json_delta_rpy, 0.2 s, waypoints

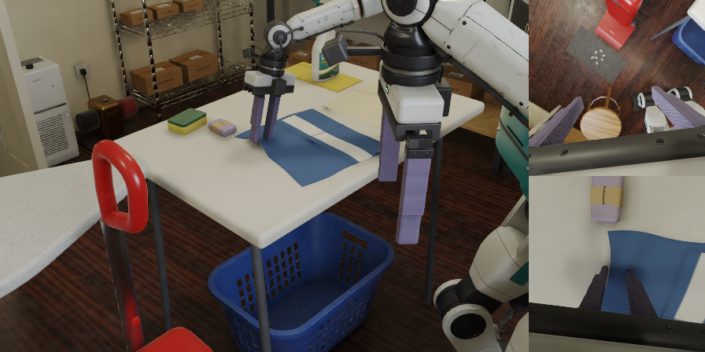R 617 -364 20, 18 15 -97, -75 -62 -24, 33. L 419 336 282, 0 0 -100, 0 -100 0, 128. Camera 561 944 687, 3 -86 -51, -100 -2 -3

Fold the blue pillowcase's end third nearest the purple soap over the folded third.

{"right": {"position": {"x": -2.2, "y": -2.5, "z": -1.3}, "rotation": {"roll": 3.8, "pitch": -4.2, "yaw": -0.1}}, "left": {"position": {"x": 0.7, "y": -0.5, "z": -0.1}, "rotation": {"roll": 0.1, "pitch": 0.0, "yaw": 0.0}}}
